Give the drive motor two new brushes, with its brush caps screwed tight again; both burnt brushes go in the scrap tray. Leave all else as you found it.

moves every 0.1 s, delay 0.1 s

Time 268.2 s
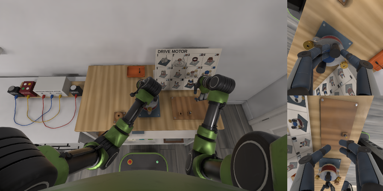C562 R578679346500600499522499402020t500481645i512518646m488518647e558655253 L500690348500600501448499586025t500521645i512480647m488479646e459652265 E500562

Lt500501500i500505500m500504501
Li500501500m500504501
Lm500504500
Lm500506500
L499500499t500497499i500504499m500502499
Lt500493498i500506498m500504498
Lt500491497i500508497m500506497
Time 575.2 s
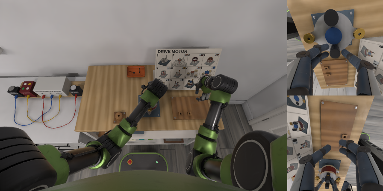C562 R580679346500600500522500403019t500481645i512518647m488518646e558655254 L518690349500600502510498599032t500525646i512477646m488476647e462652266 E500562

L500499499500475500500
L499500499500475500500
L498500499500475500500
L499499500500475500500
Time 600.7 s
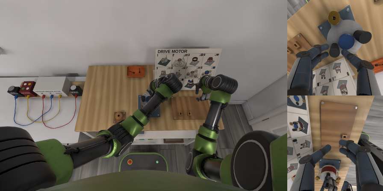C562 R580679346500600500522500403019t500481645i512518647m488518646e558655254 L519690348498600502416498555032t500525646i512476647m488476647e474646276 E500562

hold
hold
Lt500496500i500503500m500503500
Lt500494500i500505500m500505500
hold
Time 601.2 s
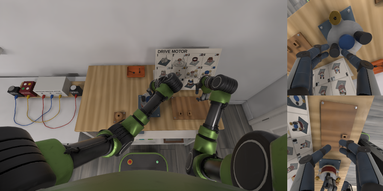C562 R580679346500600500522500403019t500481645i512518647m488518646e558655254 L519690348498600502416498553029t500523646i512477647m488477647e475645277 E500562

Lt500494500i500505500m500505500
Lt500499500i500505500m500505500
Li500505500m500505500
Lt500497499i500501500m500501500
Lt500492497i500503498m500503498
Lt500487495i500506497m500506497
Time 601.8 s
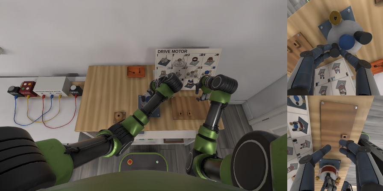C562 R580679346500600500522500403019t500481645i512518647m488518646e558655254 L519690348498600502416498554021t500520646i512483647m488482647e474645277 E500562

Lt500487495i500507497m500508497
hold
Li500508497
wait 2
L500499499501504500500
L500499499501509500500
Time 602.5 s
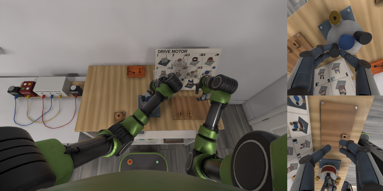C562 R580679346500600500522500403019t500481645i512518647m488518646e558655253 L519690348498600502416498554018t500518645i512483646m488482646e475646277 E500562

L500499499500516500500
L499499499500521500500
L499499499500524500500
L499499499500525500500
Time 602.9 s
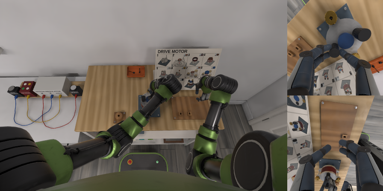C562 R580679346500600500522500403019t500481645i512518647m488518646e558655253 L519690348499600502427498568018t500518645i512483646m488482646e472647274 E500562

L499499499500525500500
L499499499500525500500
L499498499501525500500
L499499498501525500500
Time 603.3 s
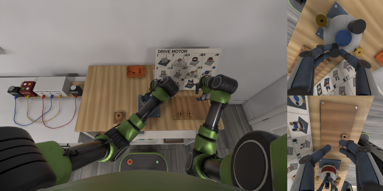C562 R580679346500600500522500403019t500481645i512518647m488518646e558655253 L519690349499600502446498584018t500518645i512483646m488482646e470649272 E500562

L499498499500525500500
L499499499500525500500
L499499499500525500500
L499499498500525500500
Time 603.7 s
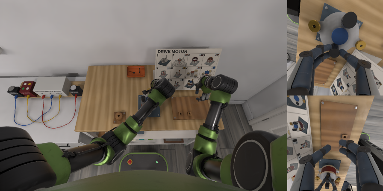C562 R580679346500600500522500403019t500481645i512518647m488518646e558655253 L518690349499600502472498596018t500518645i512483646m488482646e466650269 E500562

L499499498500525500500
L499499498500525500500
L499499498500525500500
L499499498500525500500
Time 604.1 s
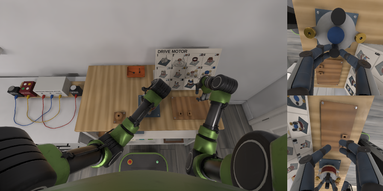C562 R580679346500600500522500403019t500481645i512518647m488518646e558655253 L518690349500600502501498600018t500518645i512483646m488482646e463651267 E500562

L499499498500522500500
L499499498500518500500
hold
hold
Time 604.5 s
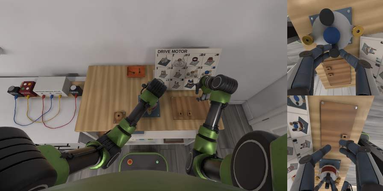C562 R580679346500600500522500403019t500481645i512518647m488518646e558655253 L518690349500600502529498596018t500518645i512483646m488482646e461652265 E500562

L498499498500502499500
hold
hold
hold
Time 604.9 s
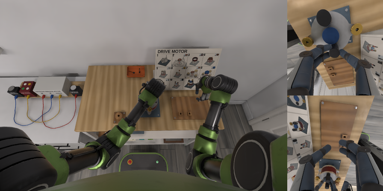C562 R580679346500600500522500403019t500481645i512518647m488518646e558655253 L518690349501600502532498595018t500518645i512483646m488482646e460652265 E500562

Lt500495499i500504499m500504499
Lt500499500i500501500m500501500
Lt500501500i500498500m500498500
Lt500502500i500497500m500497500
Lt500503500i500496500m500496500
Lt500503499i500496500m500496500
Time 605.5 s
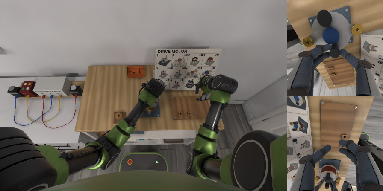C562 R580679346500600500522500403019t500481645i512518647m488518646e558655254 L518690349501600502532498595024t500521646i512481646m488480647e460652265 E500562

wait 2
Lt500501500i500499500
L500499499i500499500
hold
Lt500501500
L499499499500497500500i500499500
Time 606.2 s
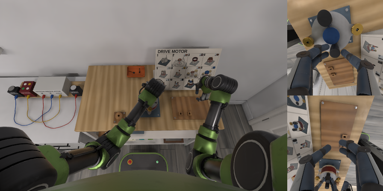C562 R580679347500600500522500403019t500481645i512518647m488518646e558655254 L518690349501600502532498595029t500524645i512477646m488477647e461652265 E500562

L499499499500493500500
L499499499500487500500
L499500499501482500500
L499500499501478500500
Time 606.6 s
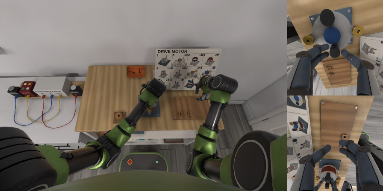C562 R580679347500600500522500403019t500481645i512518647m488518646e558655254 L518690349500600502520498598031t500524645i512477646m488477647e461652266 E500562

L499499499501476500500
L499499499500475500500
L499499499500475500500
L499500500500475500500
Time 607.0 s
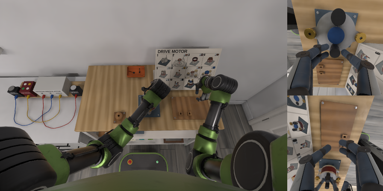C562 R580679347500600500522500403019t500481645i512518647m488518646e558655254 L518690349500600502492498600031t500524645i512477646m488477647e464651267 E500562

L499499499500475500500
L499499499500475500500
L499499499500475500500
L499500499500475500500
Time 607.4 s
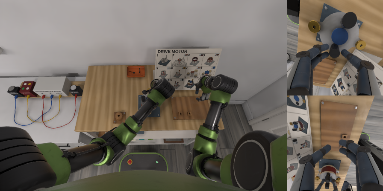C562 R580679346500600500522500403019t500481645i512518647m488518646e558655254 L518690348499600502464498593031t500524645i512477646m488477647e467650270 E500562

L499499499500475500500
L499499499500475500500
L499499499500475500500
L499499499500475500500
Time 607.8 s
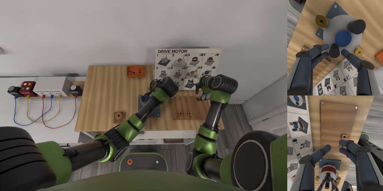C562 R580679346500600500522500403019t500481645i512518647m488518646e558655254 L518690349499600502441498581031t500524645i512477646m488477647e470649272 E500562

L499499499500475500500
L499498499500476500500
L499499499500480500500
L499499499500486500500
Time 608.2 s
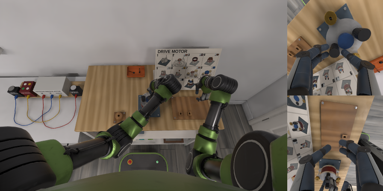C562 R580679346500600500522500403019t500481645i512518647m488518646e558655254 L519690348499600502421498561031t500524645i512477646m488477647e473647275 E500562

L498499499500492500500
hold
L499499499
hold
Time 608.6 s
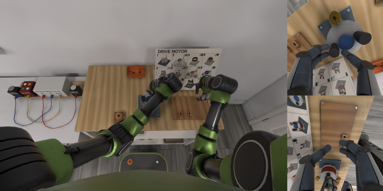C562 R580679346500600500522500403019t500481645i512518647m488518646e558655253 L518690348499600502415498553031t500524645i512477646m488477647e474646277 E500562

hold
Lt500497500i500503500m500504500
Lt500496500i500504500m500505500
Lm500505500
Lt500496500i500504500m500505500
Lt500496500i500504500m500505500
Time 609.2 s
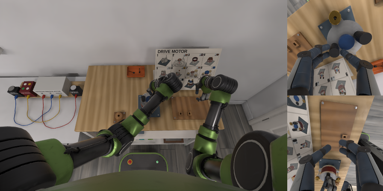C562 R580679346500600500522500403019t500481645i512518647m488518646e558655253 L519690348498600502415498553023t500521645i512480646m488481647e474645277 E500562

Li500504501m500500499
Lt500501500i500504500m500499499
Lt500497499i500502499m500504499
Lt500493498i500504498m500508498
Lt500494498i500503498m500507499
Lt500494498i500504498m500507498
Lt500494498i500505498
hold
L499499499500503500500
L498499499500507500500
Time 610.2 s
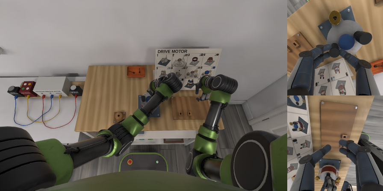C562 R580679346500600500522500403019t500481645i512518647m488518646e558655254 L519690348499600502416498554019t500518645i512482646m488482647e474646277 E500562

L498499499500513500500
L498499499501518500500
L499500499501522500500
L499500499500524500500t500493497i500506498m500508497
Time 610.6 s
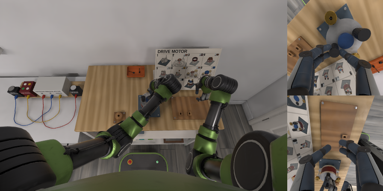C562 R580679346500600500522500403019t500481645i512518647m488518646e558655254 L518690348499600502427498568019t500518645i512482646m488482647e472647274 E500562

L499500499500525500500t500491497i500507498m500509497
L499499499500525500500t500494498i500505499m500507498
L499499499500525500500t500493498
L499499499500525500500t500494498
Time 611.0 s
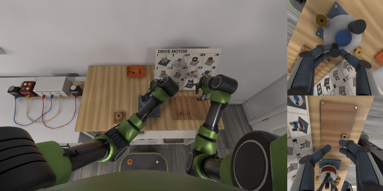C562 R580679346500600500522500403019t500481645i512518647m488518646e558655254 L518690349499600502449498586019t500518645i512483646m488483646e469649271 E500562

L499499499501525500500m500506498
L499499499501526500500t500493498i500505498m500507498
L499499499501526500500t500494498i500504498m500506498
L499499499500525500500t500493497i500505498m500507498
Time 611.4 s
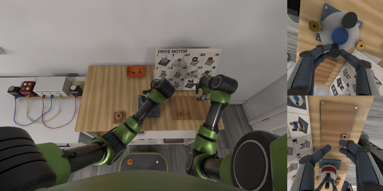C562 R580679346500600500522500403019t500481645i512518647m488518646e558655254 L518690349499600502473498596019t500518645i512483646m488483646e466650269 E500562

L499499499500525500500t500492497i500506498m500508498
L499499499500525500500i500505498m500507498
L499499499500525500500i500506498m500507498
L499499499500525500500t500491497m500508498
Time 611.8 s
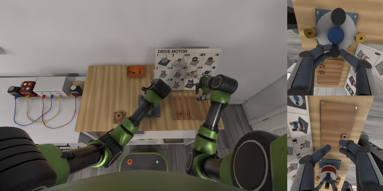C562 R580679346500600500522500403019t500481645i512518647m488518646e558655253 L518690349500600502501498600018t500518645i512483646m488483647e463651267 E500562

L499499499500523500500
L499499498501520500500
L499499498501515500500
hold
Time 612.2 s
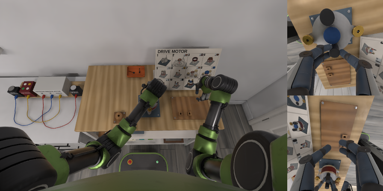C562 R580679346500600500522500403019t500481645i512518647m488518646e558655253 L518690349500600503528498596018t500518645i512484646m488483647e461652265 E500562

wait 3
Lt500493498i500504499m500506498
Lt500498499i500501499m500502499
Lt500501500i500499500m500499500
Lt500502500i500498500m500498500
L499499499t500503500i500496500m500496500
Lt500503500i500496500m500496500
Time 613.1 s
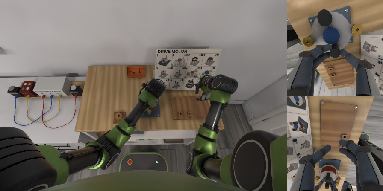C562 R580679346500600500522500403019t500481645i512518647m488518646e558655254 L518690349500600503531498595022t500521645i512482646m488482647e461652265 E500562

hold
Lt500501500i500498500m500496500
Lt500501500i500498501
Li500498501m500498500
L499499499500499500500
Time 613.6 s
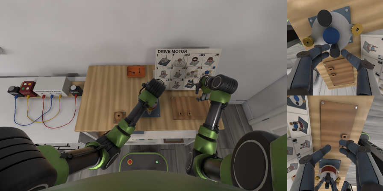C562 R580679346500600500522500403019t500481645i512518647m488518646e558655254 L518690349500600503531497595029t500524645i512478646m488477647e461652265 E500562

L499499499500495500500
L499499499500490499500i500499500
L499499499500484499500
L499499499500479499500
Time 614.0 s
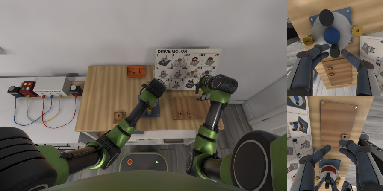C562 R580679347500600500522500403019t500481645i512518647m488518646e558655254 L518690349500600503522497597030t500524645i512477647m488477647e461652266 E500562

L499500499500476500500
L499500500500475500500
L499499500500475500500
L499498499500475500500
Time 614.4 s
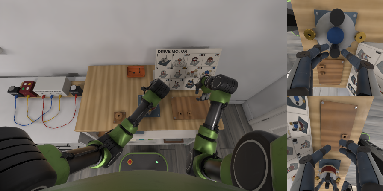C562 R580679347500600500522500403019t500481645i512518647m488518646e558655254 L518690349500600502495498600030t500524645i512477647m488477647e464651267 E500562

L499499499500474500500
L499498500501474500500
L499499500501474500500
L499499499500475500500
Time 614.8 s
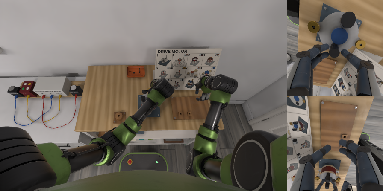C562 R580679346500600500522500403019t500481645i512518647m488518646e558655254 L518690349500600502469498595031t500524645i512477647m488477647e466650269 E500562

L499499499500478500500
L499499499500483500500
L498500499500489500500
hold
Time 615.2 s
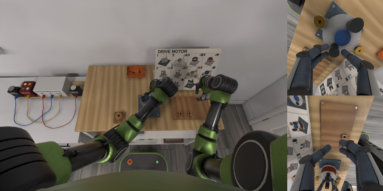C562 R580679346500600500522500403019t500481645i512518647m488518646e558655254 L518690349499600503446497584031t500524645i512477647m488477647e469649272 E500562

hold
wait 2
Lt500496500i500505500m500505500
hold
Lt500496500i500505500m500505500
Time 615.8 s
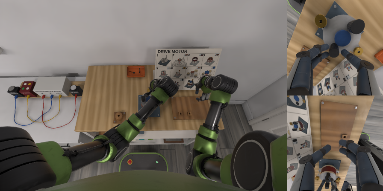C562 R580679346500600500522500403019t500481645i512518647m488518646e558655254 L518690349499600502444498583029t500524645i512477647m488477647e470649272 E500562

Lt500496500i500505500m500502500
Lt500496501i500505500m500500499
Lt500496501i500501500
Lt500496499i500504499m500505499
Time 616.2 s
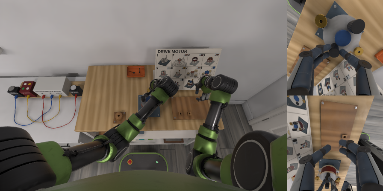C562 R580679347500600500522500403019t500481645i512518647m488518646e558655254 L518690349499600502444498583020t500518646i512482647m488480646e470649272 E500562

Lt500487494i500512496m500514496
Lt500479489i500520492m500521493
Lt500477487i500521490m500522491
Lt500476488i500521491m500522492
hold
hold
Lm500522491
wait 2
L500499499500502500500
L500499499500505500500
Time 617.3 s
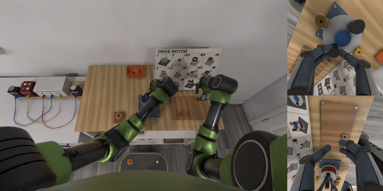C562 R580679346500600500522500403019t500481645i512518647m488518646e558655254 L518690349499600502444498583016t500516644i512484646m488482646e469649272 E500562

L500499499501508500500
L500498499501510500500
L500498499501511501500
L500499499500512501500
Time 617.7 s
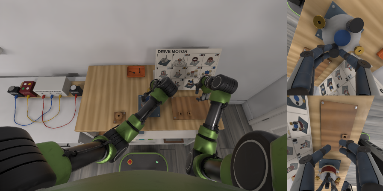C562 R580679346500600500522500403019t500481645i512518647m488518646e558655254 L518690349500600502452498588016t500516644i512484646m488482646e469649271 E500562

L500499499500512500500
L499498498500512500500
L499499498501510500500
L499499498501508500500
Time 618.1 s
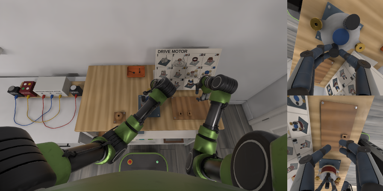C562 R580679346500600500522500403019t500481645i512518647m488518646e558655253 L518690349500600502462498592016t500516644i512484647m488483646e467650270 E500562

L499499498500507500500m500520492
L498499498500506500500
L498499499500505500500
L498499499500505500500
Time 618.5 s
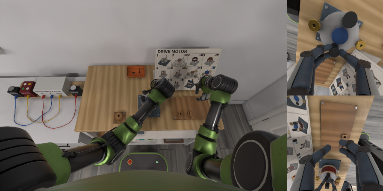C562 R580679346500600500522500403019t500481645i512518647m488518646e558655253 L518690349500600502469498595016t500517645i512483647m488484646e466650269 E500562

L498499498500505500500
L498499498500505501500
L499499499500499500500i500523490m500518493
hold
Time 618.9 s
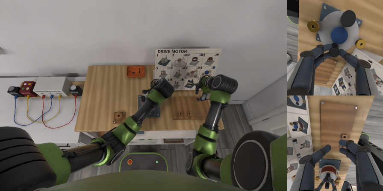C562 R580679346500600500522500403019t500481645i512518647m488518646e558655253 L518690349500600502473498596016t500516645i512483647m488484646e466650269 E500562

hold
hold
hold
L498499499500503500500
L498499499500505500500
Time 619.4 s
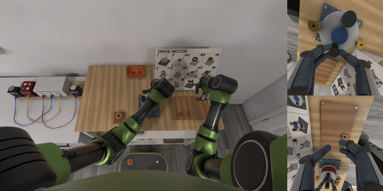C562 R580679346500600500522500403019t500481645i512518647m488518646e558655253 L519690349500600502471498596016t500516644i512483647m488484646e466650269 E500562

L498499499501506500500
L498499499501506500500
L498499499501506500500
L498499499500506500500
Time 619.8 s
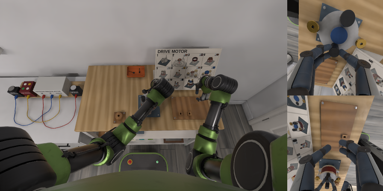C562 R580679346500600500522500403019t500481645i512518647m488518646e558655254 L519690349500600502475498597016t500516644i512483647m488484646e466650269 E500562

hold
hold
hold
hold
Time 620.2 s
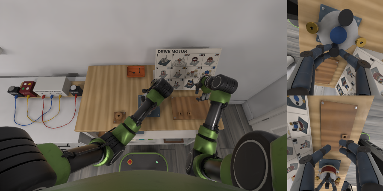C562 R580679346500600500522500403019t500481645i512518647m488518646e558655254 L519690349500600502479498598016t500516644i512483647m488484646e465651269 E500562

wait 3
Lt500488495i500512496m500509497
Lt500501500i500501500m500501500
Lt500502500i500499500m500499500
Lt500502500i500498500m500497500
L498500499t500503500i500497500m500496500
Lt500508500i500492499m500492499
Lt500517500i500485499m500482499
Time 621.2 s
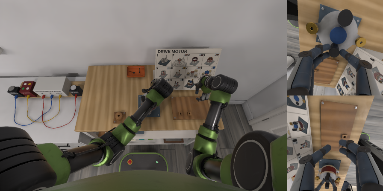C562 R580679347500600500522500403019t500481645i512518647m488518646e558655254 L518690349500600502480498598024t500520645i512479647m488480647e465651268 E500562

Lt500517501i500484500m500482500
Li500488500m500487500
Lt500506500
hold
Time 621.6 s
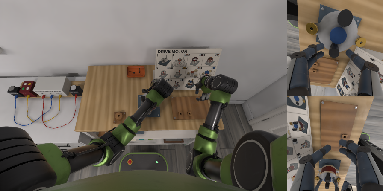C562 R580679346500600500522500403019t500481645i512518647m488518646e558655254 L518690349500600502480498598057t500537646i512464647m488463646e465651268 E500562

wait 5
L499497499
L499494499
L499488499
L499482499
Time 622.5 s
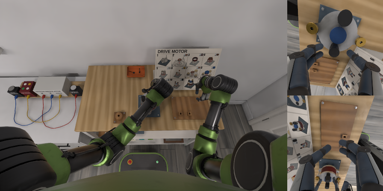C562 R580679346500600500522500403019t500481645i512518647m488518646e558655254 L519690349500600502480498598060t500539645i512462647m488462646e465651268 E500562

L496474499
L490466498500499500500
L481465497
L471468495500498500500
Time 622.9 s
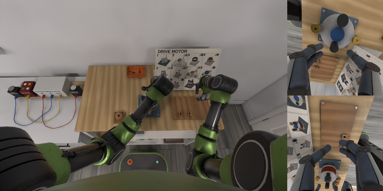C562 R580679346500600500522500403019t500481645i512518647m488518646e558655254 L518682349500600502480498598060t500539645i512462647m488462646e466650269 E500562

L462475494500498501500
L457481492500497501500
L454486492
L454489491500498500500
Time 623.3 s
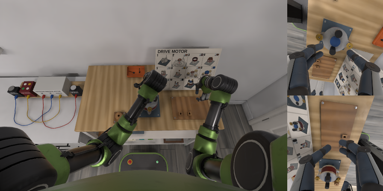C562 R580679346500600500522500403019t500481645i512518647m488518646e558655254 L507673347500600502478498597060t500539645i512462647m488462646e462652267 E500562

L453491492
L453492493500499500500
L453494493
L452494494500498501500
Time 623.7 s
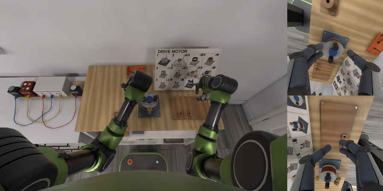C562 R580679347500600500522500403019t500481645i512518647m488518646e558655254 L490670345500600502476498597060t500539645i512462647m488462646e454654261 E500562

L452495494
L451495494
L452496495
L452497495500499500500
